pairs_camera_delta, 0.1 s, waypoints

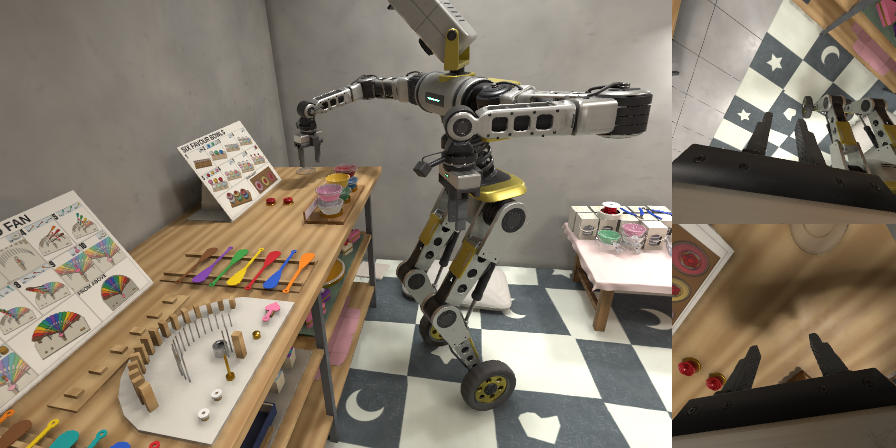R -105 -253 1627, 3 87 49, 74 -35 58, 68. L 261 -8 866, 9 90 43, -9 -42 90, 32. Base. Camera 552, -9 -90 -43

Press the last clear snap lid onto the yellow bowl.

R: position x=-4 y=-9 z=+36 | L: position x=+1 y=+0 z=-1 rotation rx=-0.2 ry=+0.1 rz=+0.6 | base forward=+0 left=+0 turn_left=+0.0
